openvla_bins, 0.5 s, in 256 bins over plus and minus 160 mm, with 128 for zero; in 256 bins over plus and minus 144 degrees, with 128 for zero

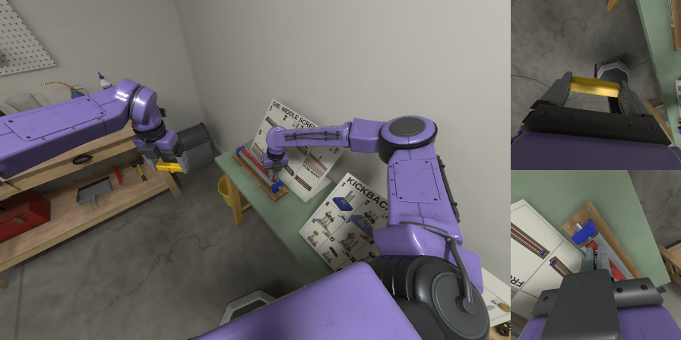R 76 23 763, -1 64 76, -98 13 -12, 8. L -259 -11 538, -1 65 76, 100 7 -5, 83. Base. Camera 690, 0 -65 -76

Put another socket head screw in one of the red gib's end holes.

128 129 129 128 165 171 1 128 128 128 128 128 128 199 128 128 128
